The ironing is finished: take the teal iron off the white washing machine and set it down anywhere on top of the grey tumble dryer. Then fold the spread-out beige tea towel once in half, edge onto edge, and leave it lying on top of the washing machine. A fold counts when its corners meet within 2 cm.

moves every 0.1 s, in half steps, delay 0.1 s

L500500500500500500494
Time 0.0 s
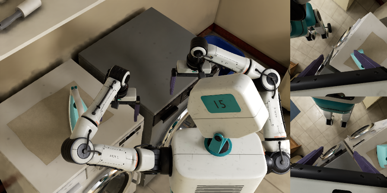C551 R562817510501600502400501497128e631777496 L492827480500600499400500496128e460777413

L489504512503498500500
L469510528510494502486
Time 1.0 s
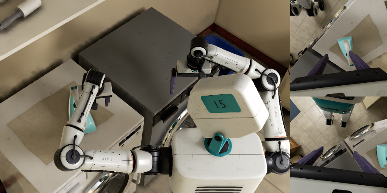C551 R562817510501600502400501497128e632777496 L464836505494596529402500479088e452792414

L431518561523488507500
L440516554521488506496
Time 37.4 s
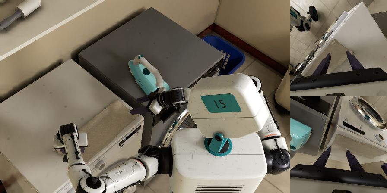C551 R510866527435570531457501410067e625799505 L445869468497597525401500488067e472787381

R513460500499504498500 L492462509493500498500
R507480499499502498500 L497480505
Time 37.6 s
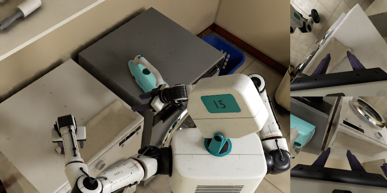C551 R512860527437570533455501411070e627795504 L444863469498598521401501489070e469789383

hold
R500500500
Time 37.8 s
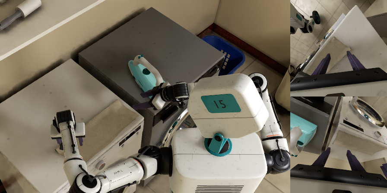C551 R513858527437571533454501411070e628794504 L443860470499598520401501489070e468788385

R500500500
hold
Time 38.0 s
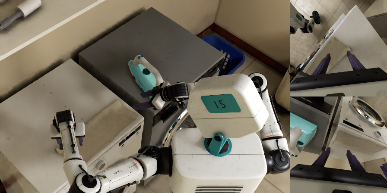C551 R512858526438571533454501411070e628794504 L443861470499598520401501489070e468788385

hold
hold
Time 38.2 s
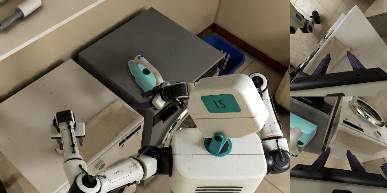C551 R513857526437571533454501411070e628793504 L443861470499598520401501489070e468788385

hold
hold
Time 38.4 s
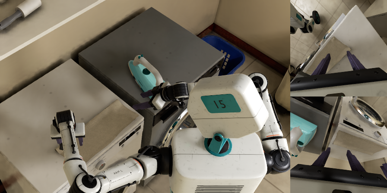C551 R513857526437571533454501411070e628793504 L443861470499598520401501489070e468788385

hold
hold
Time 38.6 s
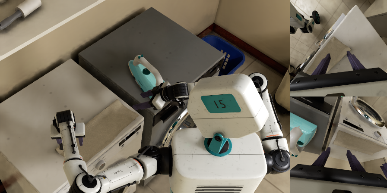C551 R513857526437571533454501411070e628794504 L443861470499598520401501489070e468788385

done
